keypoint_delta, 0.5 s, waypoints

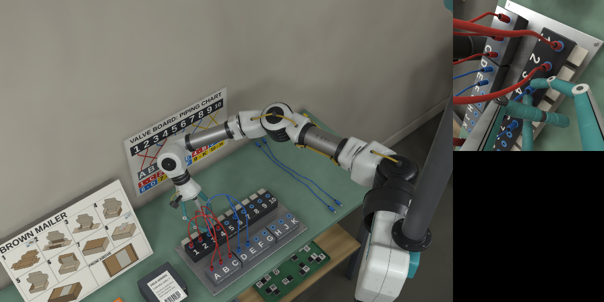R -88 1474 988, 37 87 -31, -47 47 75, 39, tips 0 54 154, 10 4 199, -11 5 200. Base. Camera 1565, -1 74 67, 100 2 0

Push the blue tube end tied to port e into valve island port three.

R502503492491513521506495500t500500500i492498498m508499498 B500500500
